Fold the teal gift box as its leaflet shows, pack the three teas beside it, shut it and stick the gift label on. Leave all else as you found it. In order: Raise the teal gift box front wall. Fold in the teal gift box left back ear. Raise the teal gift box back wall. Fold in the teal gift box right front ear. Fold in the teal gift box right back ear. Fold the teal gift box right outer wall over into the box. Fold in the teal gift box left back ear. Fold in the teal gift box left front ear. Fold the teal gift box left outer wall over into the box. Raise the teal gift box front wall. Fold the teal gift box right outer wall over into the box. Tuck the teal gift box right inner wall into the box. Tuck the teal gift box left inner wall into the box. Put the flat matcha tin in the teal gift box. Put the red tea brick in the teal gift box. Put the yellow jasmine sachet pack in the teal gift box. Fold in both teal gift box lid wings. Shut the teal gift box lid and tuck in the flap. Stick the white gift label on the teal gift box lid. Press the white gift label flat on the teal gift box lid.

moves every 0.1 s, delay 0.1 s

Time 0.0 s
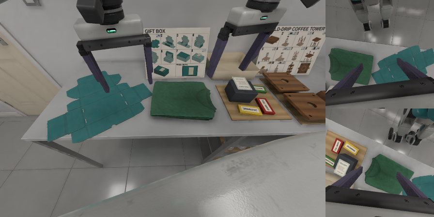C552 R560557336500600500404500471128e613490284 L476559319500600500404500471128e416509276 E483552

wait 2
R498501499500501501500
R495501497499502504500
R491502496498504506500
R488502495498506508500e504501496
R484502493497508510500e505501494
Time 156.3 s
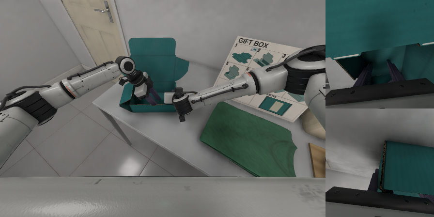C554 R519614363498558582400499499010e583534302 L496619344546589501500499600054e412559293 E500554

hold
R500501501502500500497
hold
hold
hold
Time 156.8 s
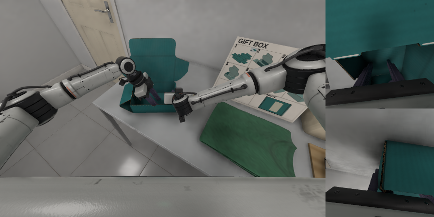C554 R519615363498557582400499499010e583534302 L496620344546589501500499600054e412559293 E500554

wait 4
R500505501
R500509501
R501512500
R501515500
R501516500
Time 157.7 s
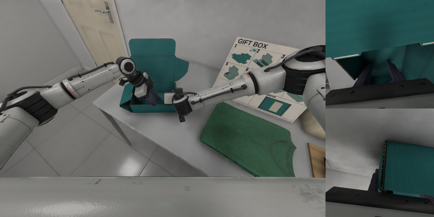C554 R519615364498557582400499499009e583535302 L496620344546589501500499600054e412559293 E500554

hold
hold
hold
hold
R500508501501500500504
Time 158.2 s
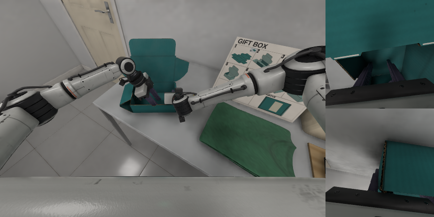C554 R519615364499557582400499499009e583535303 L496620344546589501500499600054e412559293 E500554

R500500501501500499500
R502499501501500495500
R504498502501500491500e489495503
R503499502501500493500e489494503
hold
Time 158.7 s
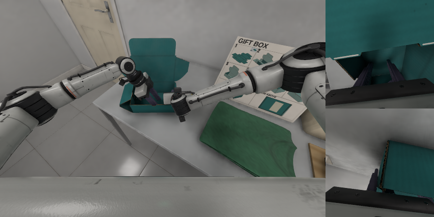C554 R520614363503557582400507498013e581533303 L497620344546589501500499600054e412559293 E500554

hold
R502500501501501500497
R502500501501501500496
R502501501500501500509
hold
hold
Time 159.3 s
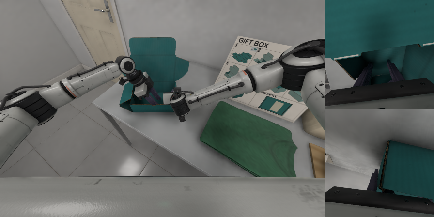C554 R519613363502556583400507498012e580532303 L497619344546589501500499600054e412559293 E500554

hold
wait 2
R502504502
R502507501
R502509501
R503511502
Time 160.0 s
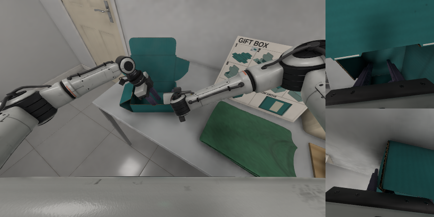C554 R520614364503556583400507498013e580533303 L497619344546589501500499600054e412559293 E500554

R503513502
R503514502
hold
hold
R503511503
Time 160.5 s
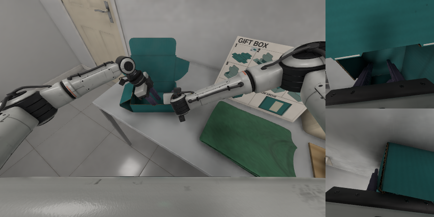C554 R520615364503559581400507499013e580533303 L497619344546589501500499600054e412559293 E500554

hold
hold
hold
hold
L494483499
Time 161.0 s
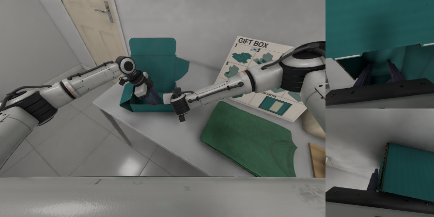C554 R520615363503559581400507499013e580533303 L497619344546589501500499600054e412559293 E500554

L488458500
L483443503
L476446502500500500503e483472499
R503510503 L468451504500500498500
L461456506501501495506
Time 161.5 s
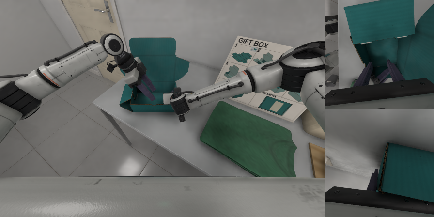C554 R520616363503559581400507499013e580533303 L489598344545589502499499600054e405549293 E500554

L455463509501501494500
L451468512501500494500
L449471514501500494500
L449471516502501495500
L453472524502501495500
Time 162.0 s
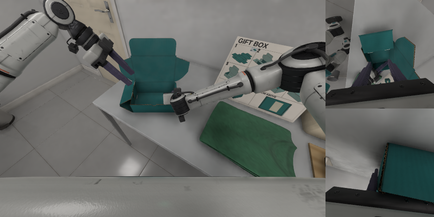C554 R520616363503559581400507499013e580533303 L464577349555584504499496600060e392543285 E500554

L460476533501500495500
L475486537501500496500
L489495537
L495500536500499500500
L504508525
